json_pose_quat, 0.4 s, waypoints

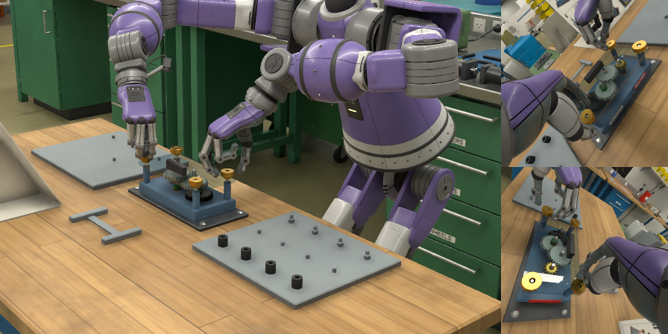R 556 -83 98, 1 0 -100, 41 91 1, 0, tips 15 60 115, 24 58 124, 3 51 122, -10 40 62. L 473 89 96, 0 0 -100, -91 42 0, 37, tips 15 -21 125, 24 -72 125, 6 -73 125, -10 -40 66. Base. Camera 1409 1310 662, -59 -73 -34, -78 63 1
{"right": {"position": [0.556, -0.083, 0.098], "rotation": [0.004, 0.208, 0.978, 0.002], "gripper": 0.000, "thumb": [0.015, 0.060, 0.115], "index": [0.024, 0.058, 0.124], "middle": [0.003, 0.051, 0.122], "ring": [-0.010, 0.040, 0.062]}, "left": {"position": [0.473, 0.089, 0.096], "rotation": [0.001, -0.537, 0.844, -0.001], "gripper": 0.037, "thumb": [0.015, -0.021, 0.125], "index": [0.024, -0.072, 0.125], "middle": [0.006, -0.073, 0.125], "ring": [-0.010, -0.040, 0.066]}, "base": [0.000, 0.000, 0.000]}

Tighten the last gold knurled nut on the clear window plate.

{"right": {"position": [0.553, -0.088, 0.092], "rotation": [0.003, 0.289, 0.957, -0.002], "thumb": [0.019, 0.069, 0.111], "index": [0.021, 0.044, 0.119], "middle": [0.005, 0.043, 0.118], "ring": [-0.010, 0.040, 0.059]}, "left": {"position": [0.473, 0.088, 0.096], "rotation": [0.002, -0.537, 0.843, -0.001], "index": [0.024, -0.073, 0.125], "ring": [-0.010, -0.040, 0.065]}}
